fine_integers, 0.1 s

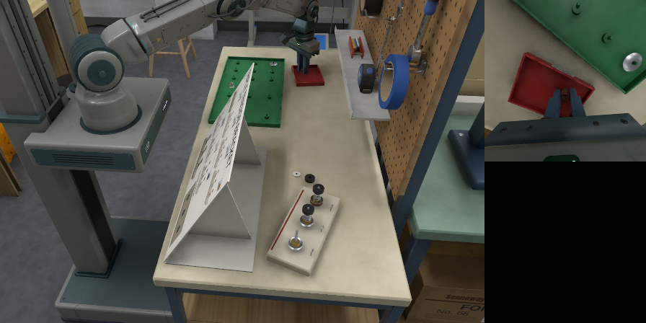R 599 468 841, 5 4 -100, -66 75 0, 17. Base. Camera 504 -848 1546, -8 74 -66, 100 9 -1
59936,46807,84111,-10780,28823,363,1664,0,0,0

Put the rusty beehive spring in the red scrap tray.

59942,46828,84089,-10783,28825,364,3164,-1,-1,5
